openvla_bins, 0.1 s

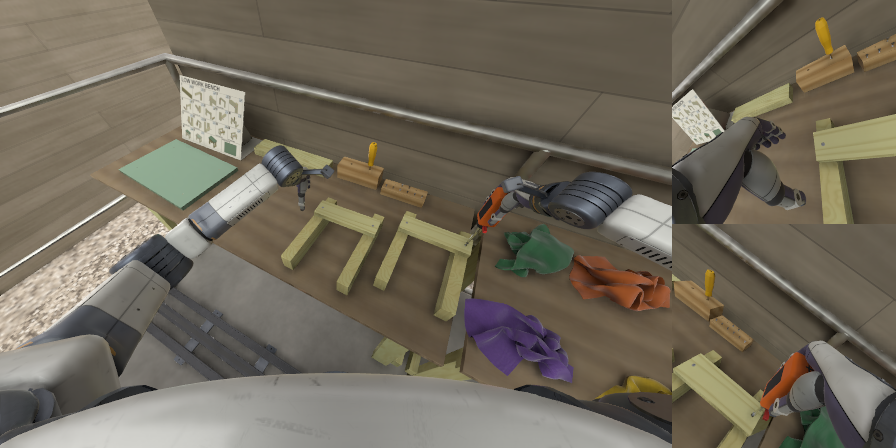R 406 -39 588, -9 46 88, 29 -83 47, 39, tips 10 14 128, 20 69 129, 3 67 124, -10 42 58, -22 41 53. L -103 -93 732, 0 62 79, -4 79 -61, 83, tips 15 2 124, 21 -96 125, 4 -96 125, -12 -96 122, -27 -95 107. Base. Head 0 52. Camera 686, 0 -62 -79

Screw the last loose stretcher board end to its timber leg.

129 128 128 128 128 128 63 128 128 128 128 128 128 128 128 128 128 128 128 128 128 128 128 128 128 128 128 128 222 128 128 128 128 128 128 128 128 128 128 128 128 128 128 128 128 128 128 128 128
